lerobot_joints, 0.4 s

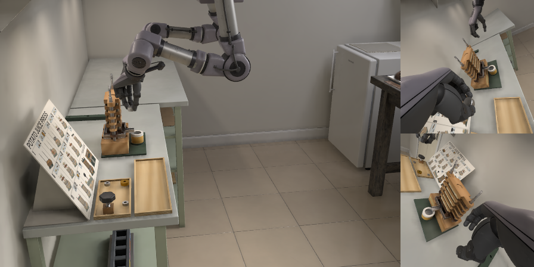R joints -29 14 129 27 -65 -25, 304 -256 231, 0 0 -100, 85 52 0, 44, tips 15 17 124, 23 76 125, 5 76 125, -11 40 66, -27 38 59. L joints -17 0 129 32 -91 -53, 318 178 259, 0 -1 -100, -50 87 -1, 17, tips 15 -31 124, 22 -62 125, 5 -64 125, -12 -43 56, -28 -40 50. Torso joints 710. Base. Camera 288 1695 757, -12 -92 -37, -99 14 -2
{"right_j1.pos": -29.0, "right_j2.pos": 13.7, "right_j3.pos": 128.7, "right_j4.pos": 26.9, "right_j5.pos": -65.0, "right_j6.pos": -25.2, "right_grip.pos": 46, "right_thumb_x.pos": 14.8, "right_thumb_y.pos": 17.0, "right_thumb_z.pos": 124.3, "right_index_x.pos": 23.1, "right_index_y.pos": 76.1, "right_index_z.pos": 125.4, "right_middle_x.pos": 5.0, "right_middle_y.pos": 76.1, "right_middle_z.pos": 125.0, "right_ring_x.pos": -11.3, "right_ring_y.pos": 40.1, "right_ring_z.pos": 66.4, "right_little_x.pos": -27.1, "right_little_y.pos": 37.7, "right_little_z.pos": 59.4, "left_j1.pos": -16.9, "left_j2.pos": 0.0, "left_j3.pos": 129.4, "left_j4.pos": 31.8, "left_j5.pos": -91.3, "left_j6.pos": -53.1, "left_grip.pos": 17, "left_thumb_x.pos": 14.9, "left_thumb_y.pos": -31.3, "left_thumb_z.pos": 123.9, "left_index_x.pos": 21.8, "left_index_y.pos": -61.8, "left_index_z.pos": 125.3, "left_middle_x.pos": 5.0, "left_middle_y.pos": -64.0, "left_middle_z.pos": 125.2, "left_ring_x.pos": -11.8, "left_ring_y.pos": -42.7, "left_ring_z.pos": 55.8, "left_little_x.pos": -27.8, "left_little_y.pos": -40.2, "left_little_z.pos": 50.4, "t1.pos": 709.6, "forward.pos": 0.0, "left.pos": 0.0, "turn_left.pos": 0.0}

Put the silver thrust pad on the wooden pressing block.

{"right_j1.pos": -29.0, "right_j2.pos": 13.5, "right_j3.pos": 128.7, "right_j4.pos": 26.9, "right_j5.pos": -65.0, "right_j6.pos": -25.3, "right_grip.pos": 46, "right_thumb_x.pos": 14.9, "right_thumb_y.pos": 16.9, "right_thumb_z.pos": 124.3, "right_index_x.pos": 23.2, "right_index_y.pos": 76.2, "right_index_z.pos": 125.4, "right_middle_x.pos": 5.0, "right_middle_y.pos": 76.2, "right_middle_z.pos": 125.0, "right_ring_x.pos": -11.3, "right_ring_y.pos": 40.8, "right_ring_z.pos": 66.0, "right_little_x.pos": -27.1, "right_little_y.pos": 38.0, "right_little_z.pos": 59.8, "left_j1.pos": -17.0, "left_j2.pos": 0.2, "left_j3.pos": 129.4, "left_j4.pos": 31.8, "left_j5.pos": -91.3, "left_j6.pos": -53.0, "left_grip.pos": 1, "left_thumb_x.pos": 17.0, "left_thumb_y.pos": -51.6, "left_thumb_z.pos": 116.8, "left_index_x.pos": 20.7, "left_index_y.pos": -51.6, "left_index_z.pos": 122.1, "left_middle_x.pos": 5.0, "left_middle_y.pos": -52.8, "left_middle_z.pos": 120.2, "left_ring_x.pos": -11.7, "left_ring_y.pos": -42.8, "left_ring_z.pos": 55.9, "left_little_x.pos": -27.6, "left_little_y.pos": -40.3, "left_little_z.pos": 50.4, "t1.pos": 709.6, "forward.pos": -0.3, "left.pos": -122.4, "turn_left.pos": -0.2}
